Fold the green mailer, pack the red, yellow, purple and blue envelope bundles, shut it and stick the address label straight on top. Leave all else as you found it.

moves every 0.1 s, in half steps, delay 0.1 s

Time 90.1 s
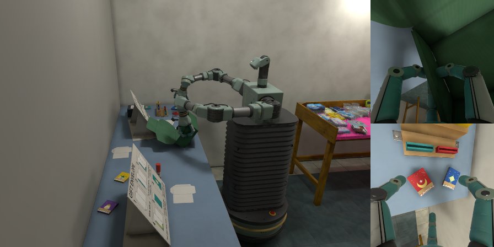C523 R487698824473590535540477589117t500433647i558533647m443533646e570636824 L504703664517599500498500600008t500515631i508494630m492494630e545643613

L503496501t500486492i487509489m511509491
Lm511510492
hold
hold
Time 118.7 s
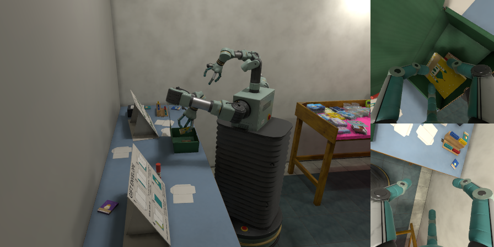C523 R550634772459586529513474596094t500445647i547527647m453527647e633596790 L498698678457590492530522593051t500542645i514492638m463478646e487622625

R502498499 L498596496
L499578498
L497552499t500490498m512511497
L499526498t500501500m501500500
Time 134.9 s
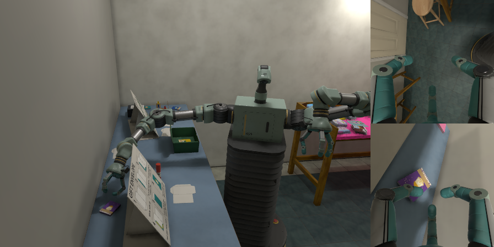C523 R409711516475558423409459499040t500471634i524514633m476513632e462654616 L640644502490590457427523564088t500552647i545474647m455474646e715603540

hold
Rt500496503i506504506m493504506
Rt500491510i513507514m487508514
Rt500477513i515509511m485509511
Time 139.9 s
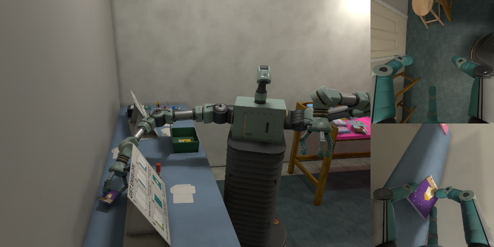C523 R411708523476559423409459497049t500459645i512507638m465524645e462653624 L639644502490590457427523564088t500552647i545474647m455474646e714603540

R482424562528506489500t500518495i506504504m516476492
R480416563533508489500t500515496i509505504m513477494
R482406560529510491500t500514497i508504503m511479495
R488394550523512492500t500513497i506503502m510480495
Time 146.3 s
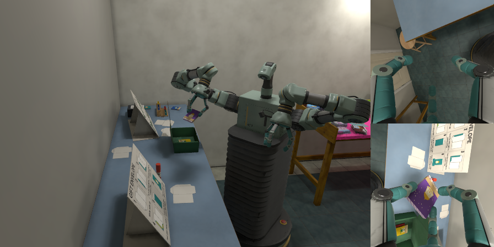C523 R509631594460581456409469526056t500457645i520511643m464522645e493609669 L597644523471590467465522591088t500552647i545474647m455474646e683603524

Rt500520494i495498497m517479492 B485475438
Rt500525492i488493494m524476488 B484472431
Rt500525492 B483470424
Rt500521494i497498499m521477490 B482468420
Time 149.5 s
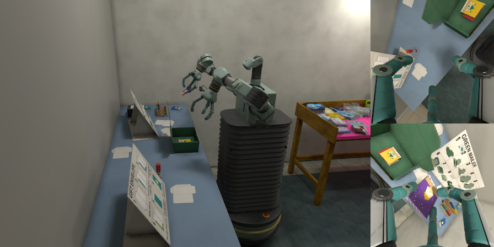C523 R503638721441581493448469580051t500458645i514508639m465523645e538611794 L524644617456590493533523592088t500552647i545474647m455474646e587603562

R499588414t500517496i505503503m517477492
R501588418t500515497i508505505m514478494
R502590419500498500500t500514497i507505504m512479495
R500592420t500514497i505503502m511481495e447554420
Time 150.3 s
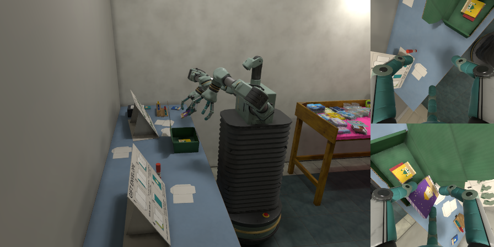C523 R502671692443581492447470579056t500458645i520512642m464522645e520624767 L524644617456590494533523592088t500552647i545474647m455474646e587603562

R502582428t500522493i492496496m523476489e480520422
R500576438t500519495i501501501m518476491e485522431
R498566455t500516496i506503504m515477493e488524449
R498560471t500515497i508504504m512478494e492520465
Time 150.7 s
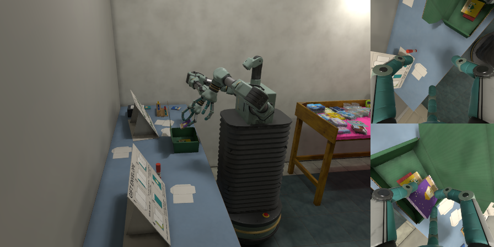C523 R502685680443582492446470579050t500459645i513508639m466524645e516627753 L524644617456590494533523592088t500552647i545474647m455474646e587603562

R498554488t500513497i507504503m511479495e495516482
R498542496m510481495
R499524503500498500500
Rt500520495i496497498m518479492
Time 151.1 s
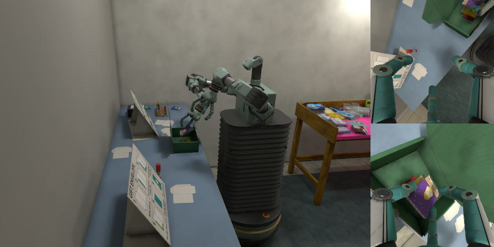C523 R501694677443581492446470579057t500457645i520512642m464522645e515630748 L524644617456590494533523592088t500552647i545474647m455474646e587603562

R502500504t500525492i489494494m524476488
Ri489494495m525476488
Rt500521494i497498499m521477490
R501498502t500517496i505502503m517477492
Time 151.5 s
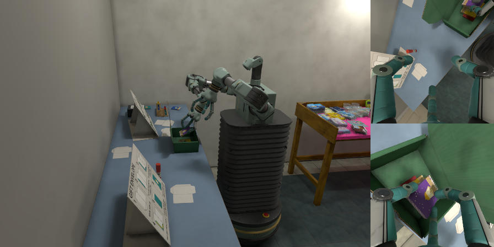C523 R501695677443582491446470578048t500459644i511507638m466524644e515631748 L524644617456590494533523592088t500552647i545474647m455474646e587603562

R501500502t500514497i509505505m512479494
R500518504t500513497i509505504m511480495
R498544508t500512497i506504502m510481495e497516499
R496560509m510483496e496526500
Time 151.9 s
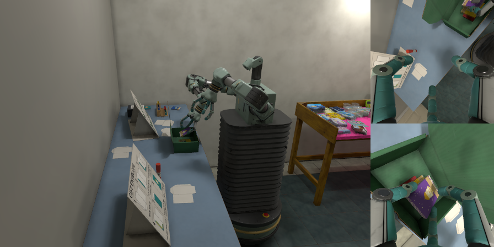C523 R501697677443582491446470578056t500458645i520511642m465523645e515631748 L524644617456590494533523592088t500552647i545474647m455474646e587603562

R497562506t500519495i496498498m516479493e495532498
R500552504t500525493i488493494m524476489e495532498
R502542504t500525492e497522490
R504532503t500522493i494497497m523476489e498512492
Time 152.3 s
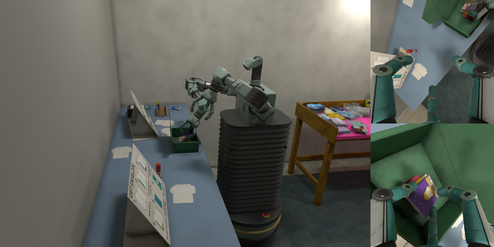C523 R500707678443582491446470578051t500458645i514508639m465523645e514636747 L524644617456590494533523592088t500552647i545474647m455474646e587603562

R503528501t500517495i501501501m518479492e499508489
R503522501t500507499m508492498e498508496
Rt500499501i502501501m499499501e499504498
Rt500497502i503501500m497499502
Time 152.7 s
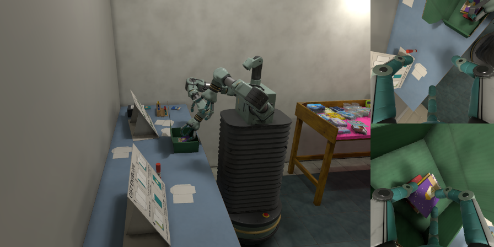C523 R500712678443582491446470578050t500458645i513508639m467526645e514637745 L524644617456590494533523592088t500552647i545474647m455474646e587603562

Rt500497502i504502500m496500502
Rt500497501i504502499m496501501
Rt500491500i512507496m491503500
Rt500485500i522513504m486505500
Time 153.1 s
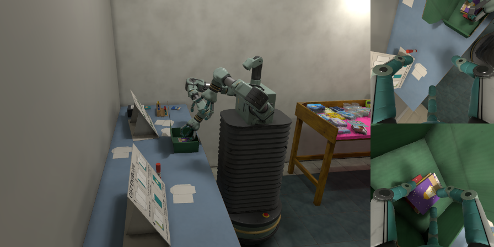C523 R500713678443582491446470578059t500454647i516509638m461526647e514637745 L524644617456590494533523592088t500552647i545474647m455474646e587603562

Rt500489500i524514509m490503500
Rt500497500i518511508m496501500
Rt500503500i511507504m502498500
R502480504t500506500m504497500
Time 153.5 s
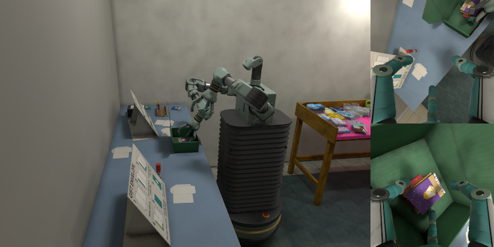C523 R500712678443582491446470578092t500443647i541524646m451529647e514637745 L524644617456590494533523592088t500552647i545474647m455474646e587603562

R502458504i503501501
R504432503
R508414502
R510402501
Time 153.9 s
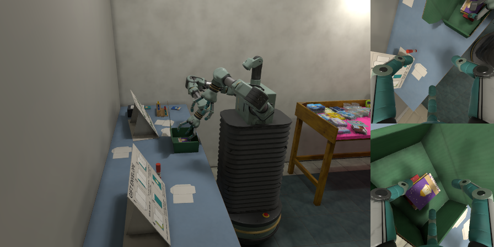C523 R500705678443582491446470579089t500448647i545526647m454527647e514633746 L524644617456590494533523592088t500552647i545474647m455474646e587603562

R510400501
R508424502
R505456504
R502484504
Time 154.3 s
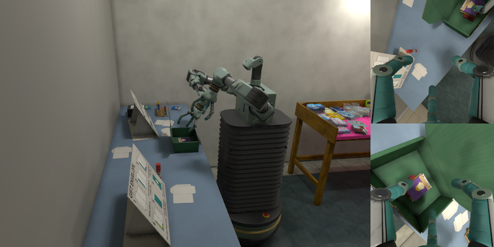C523 R502691678443582491446470578089t500448647i545526647m454527647e517622748 L524644617456590494533523592088t500552647i545474647m455474646e587603562

hold
hold
R492500548500504500500
R480500597498508501500t500499500i501501500m499500500
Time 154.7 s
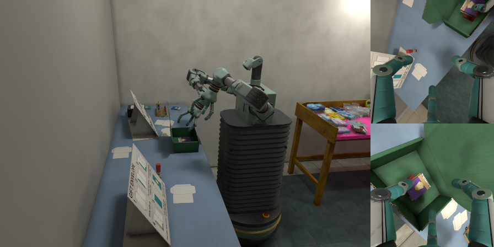C523 R502690679443582491446470578089t500448647i545526647m454527647e517621748 L524644617456590494533523592088t500552647i545474647m455474646e587603562

R472498641499512503500
R471492652499512503500t500498500m499501500
R473490651501512502500i501501500
R476488648501510502500t500498500i502501500m499501500
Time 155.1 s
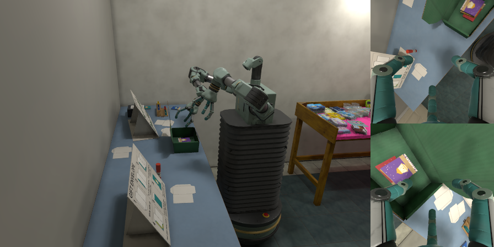C523 R497689701442581494451470582091t500446647i546527647m454527647e521621767 L524644617456590494533523592088t500552647i545474647m455474646e587603562

R477490645501512502500
R475492646501512502500m498501500
R477496645501512502500
R481500645501512502500t500499500
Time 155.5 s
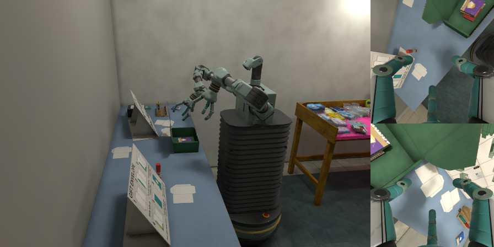C523 R492688726441580499457469585094t500445647i548527647m453528647e532623792 L524644617456590494533523592088t500552647i545474647m455474646e587603562

R485500643502512504500
R488500645502512504500
R491502646502512504500
R495504646501512502500
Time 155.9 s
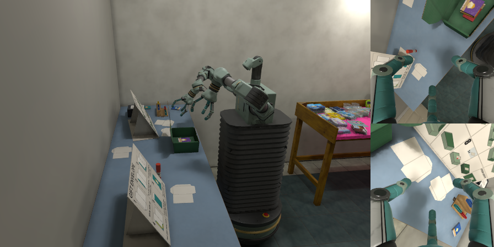C523 R488688751440580503463468587095t500444647i548527647m452528647e547629811 L524644617456590494533523592088t500552647i545474647m455474646e587603562

R498506647501512502500
R501506648499510503500
R502508649499512503500
R504510650499512503500
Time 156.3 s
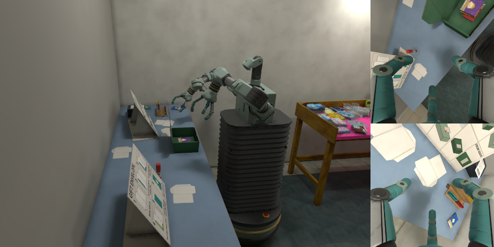C523 R488690777439579507469468590095t500444647i548527647m452528647e566637825 L524644617456590494533523592088t500552647i545474647m455474646e587603562

R504512650502512504500
R506512649502512504500
R504512648502512504500
R503512647501512502500
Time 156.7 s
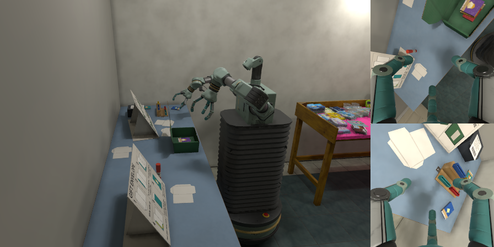C523 R488692803438578511476468592095t500444647i548527647m452528647e583646832 L524644617456590493533523592088t500552647i545474647m455474646e587603562

R503510647501512502500
R504510646501512502500
R508508644501512502500e529518503 Le497500499
R508508644501512502500
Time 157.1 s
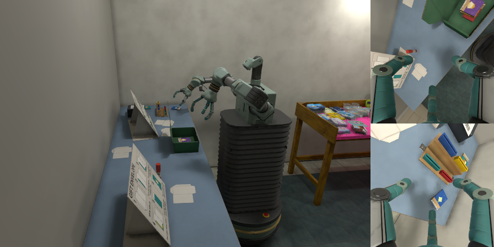C523 R488695828439578515482468593095t500444647i548527647m452528647e592650833 L524644617456590493533523592088t500552647i545474647m455474646e587603562

R507508638500510504500
R505510630502510504500
R501512593
R497508554
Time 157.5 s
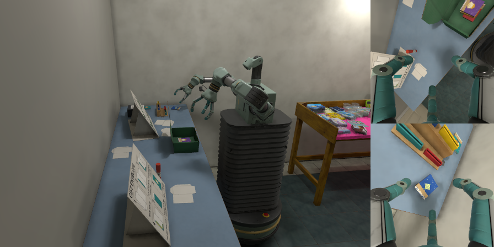C523 R488697852439577519488468594095t500444647i548527647m452528647e595651834 L524644617456590493533523592088t500552647i545474647m455474646e587603562

R497506520500502500500
R500502504500502500500
hold
hold
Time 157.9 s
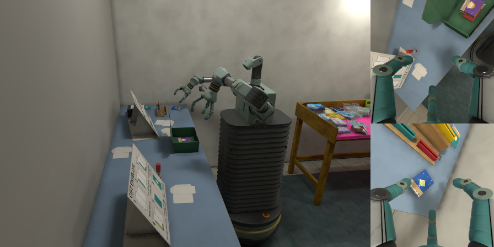C523 R488699857439577520489468594095t500444647i548527647m452528647e593651833 L524644617456590493533523592088t500552647i545474647m455474646e587603562

hold
hold
hold
R503494496
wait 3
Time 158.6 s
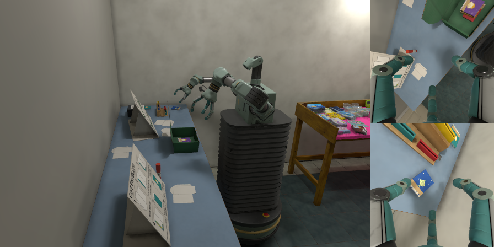C523 R488699856439577520490467594095t500444647i548527647m452528647e593651833 L524644617456590493533523592088t500552647i545474647m455474646e587603562

R486522503498502496500
R470548507498502492500
R459568509496504489500
R461572508496504489500
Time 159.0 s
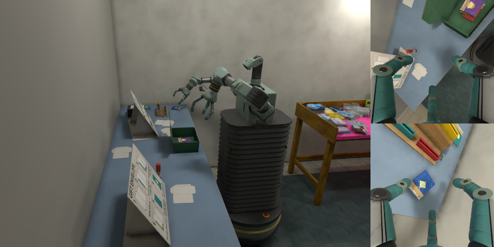C523 R484704857441578520489469594095t500444647i548527647m452528647e589649833 L524644617456590493533523592088t500552647i545474647m455474646e587603562

R472564506498502492500
R482554505
R492546502499500498500
R496538500t500504500i497498500m503498500
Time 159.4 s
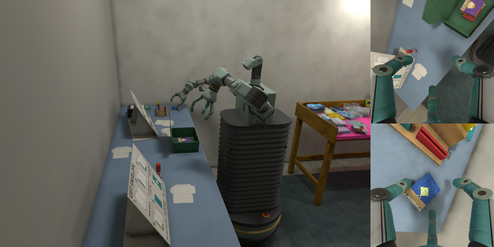C523 R479716858445581519489470595095t500444647i548527647m452528647e577646830 L523644617456590493533523592088t500552647i545474647m455474646e587603562

R497526499i495497500m504497500
Rt500510499i487493499m513492499
R500506500t500503500i496498500m504497500
Rt500508500i496498500m504497500
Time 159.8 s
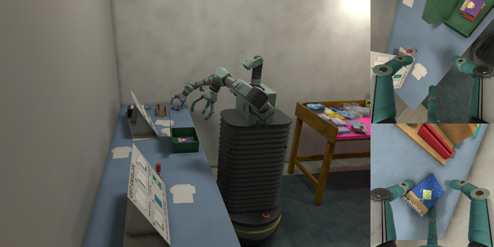C523 R479720858445582518489471595079t500451646i540523646m460524646e574647829 L524644617456590494533523592088t500552647i545474647m455474646e587603562

R499504503i496498496m504497496
Rt500508495i492495491m508495491
R501504502t500506496i495497494m501499500
R501504502t500499501i496498494
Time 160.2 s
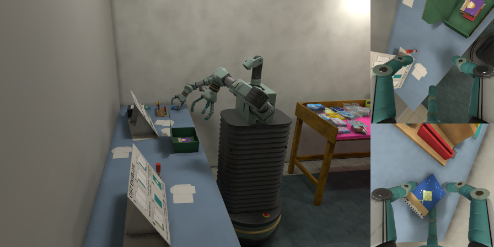C523 R478720858445582518489472595067t500455644i533519641m464522641e573647829 L524644617456590493533523592088t500552647i545474647m455474646e587603562

R500500500i496498494
R500498500i496498494
R500480500i496498496
R504456498t500510498i494496499m512491497
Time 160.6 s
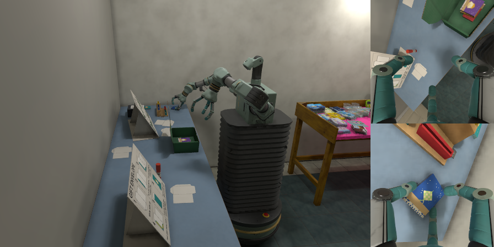C523 R478720859445582518489472595065t500456646i528516634m462524646e573647828 L524644617456590493533523592088t500552647i545474647m455474646e586603562

R513424495t500520494i487492496m523486492
R526398490t500527491i483490493m529482488
R538382486m525479489
R542380484t500525487i492496492m520474485
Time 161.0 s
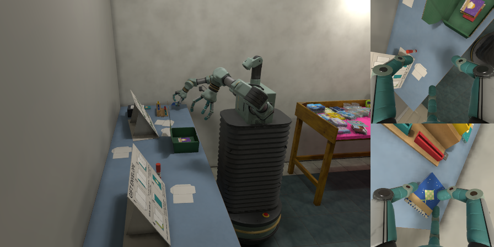C523 R480708858445582519489471595048t500460645i514508629m472528643e578646830 L523644617456590493533523592088t500552647i545474647m455474646e587603562

R533414489i498499496m516471486
R517454493t500523489i500500499m514469487
Rt500521491i502501502m513469489
Rt500520493i503502503m511470491
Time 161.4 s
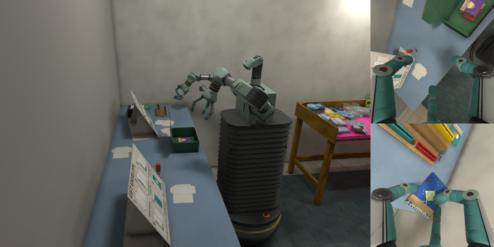C523 R485695856445582519489471595044t500460642i510506624m474528641e586647832 L524644617456590493533523592088t500552647i545474647m455474646e587603562

Rt500518494i504502503m508472492
R504494491t500516495i505503503m505475494
R506494449502496499500t500515496i505503503m505478495
R510494401501492497500t500514496i505503502m506481495
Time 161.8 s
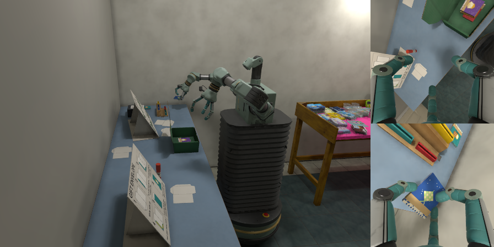C523 R485695856446582519489471595050t500458642i514508628m467524642e586647832 L524644617456590493533523592088t500552647i545474647m455474646e587603562

R512494364501490497500t500513496m509483495
R515492348499490498500t500513496m511484495
R514492346499488498500t500515495i499499499m515483494
R512490347499488498500t500517495i497498498m518481493
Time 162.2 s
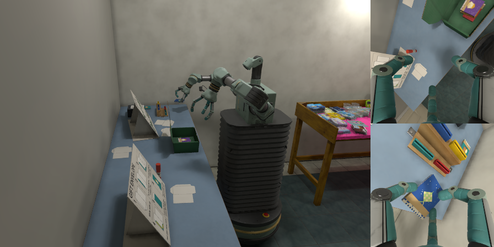C523 R487695834446582516484471594055t500459642i518511629m463523642e589648833 L524644617456590493533523592088t500552647i545474647m455474646e587603562

R512490347499488498500t500519494i495497497m520479491
R511490346499488498500t500520493m521478490
R511490346499488498500
R512490347498488496500
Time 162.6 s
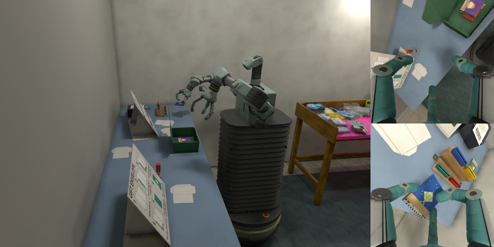C523 R489693807445583512477471593050t500459642i514508626m464524642e585646832 L524644617456590493533523592088t500552647i545474647m455474646e587603562

R513488349499488498500t500518494m519477491e424464473
R513488349499488498500i501500501m518478492e413456466
R513488349499488498500t500517495i502501501m517478492
R512490350499488498500t500516495m515479493
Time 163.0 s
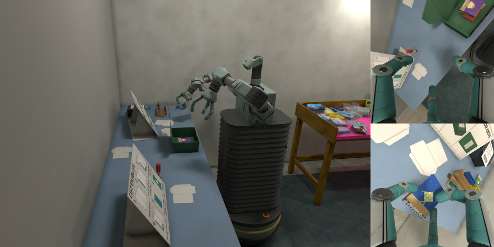C523 R490692781445583508470471591050t500459642i514508627m465524642e573641828 L524644617456590493533523592088t500552647i545474647m455474646e587603562

R513494352500488496500t500515495i502501501m514480493
R514494354500488496500i502501501m514480494
R514496351498488496500
R515492348499488498500
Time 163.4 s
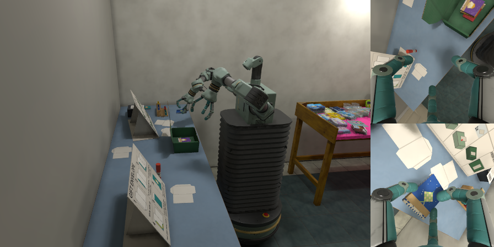C523 R492691756447585505464472589052t500459642i516509628m465524642e555633818 L524644617456590493533523592088t500552647i545474647m455474646e587603562

R515494348499488498500
R515492348499488498500e397464378
R513494349499488498500t500516495i499500500m515479493e406470374
R511490348499488498500
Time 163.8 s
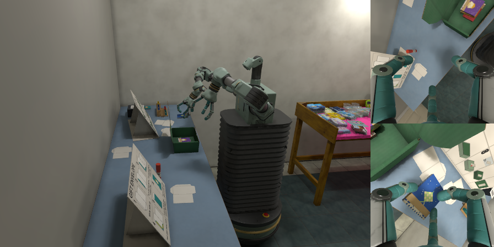C523 R495691730448585501457473586052t500459642i516509628m465524642e536628800 L524644617456590493533523592088t500552647i545474647m455474646e587603562

R512488350499488498500t500517494i499499499m516478492
R513486352499488498500
R513488352499488498500
R513494356499488498500
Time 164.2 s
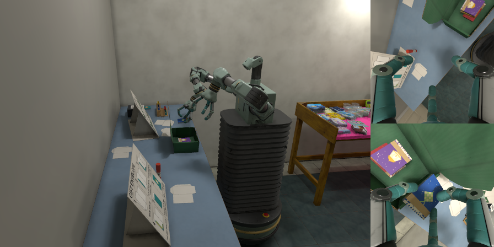C523 R497689704449586497451473583052t500459642i515509627m464524642e523623777 L524644617456590493533523592088t500552647i545474647m455474646e587603562

R514510372499488498500
R512526393499490498500
R508554427
R500576459
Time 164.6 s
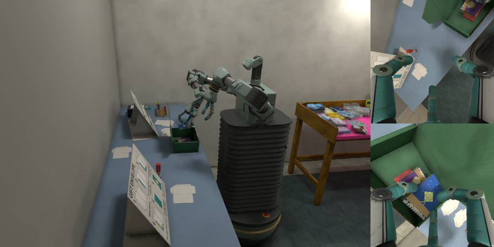C523 R499692682450587494446474580051t500460642i515508627m464524642e517623755 L524644617456590494533523592088t500552647i545474647m455474646e587603562

R498582483498498501500
R498576496t500516495m515478493
R501560502
R502548504t500512497m514487495
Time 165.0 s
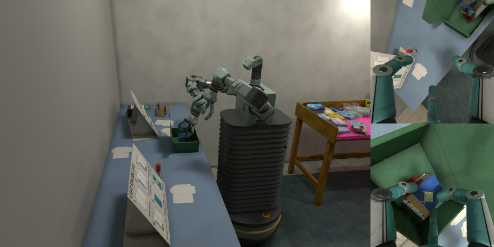C523 R498706678450587494445474579052t500459642i515508627m464524642e515632748 L524644617456590494533523592088t500552647i545474647m455474646e587603562

R501528502t500504499m504494499
Rt500499500i501500500m499500501
Rt500499501i502501500m497500503
Rt500497503i503502500m497501504
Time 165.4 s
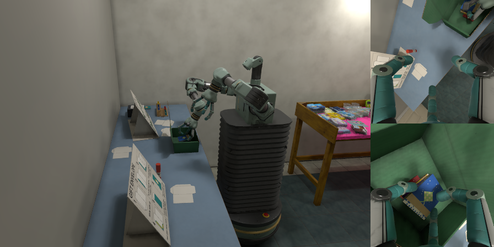C523 R498711678450586493445474579054t500458642i516508627m463525643e514637747 L524644617456590494533523592088t500552647i545474647m455474646e587603562

Rt500497504i504503500m497501503
Rt500493505i519511518m491503502
Rt500491503i521512518m489504501
R502494504t500495500i521513514m493501500
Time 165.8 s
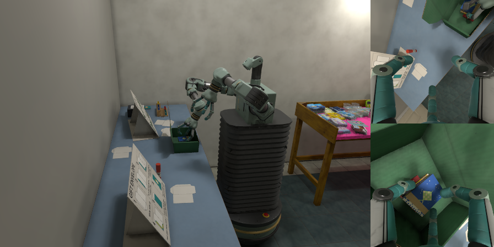C523 R498711678450586493445474579072t500451647i527515638m456528647e514637747 L524644617456590494533523592088t500552647i545474647m455474646e587603562

R502478504i513508505m500499500
R504454503m503497500
R506432503
R509416504
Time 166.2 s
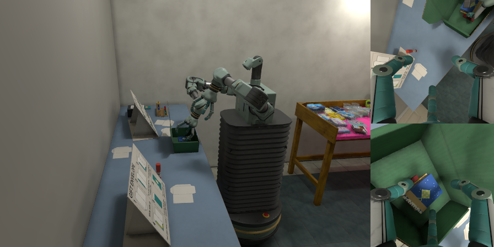C523 R498706678450586493445474579088t500448647i544526647m454527647e514635748 L524644617456590494533523592088t500552647i545474647m455474646e587603562

R512406505
R514406504
R513432502
R508464502
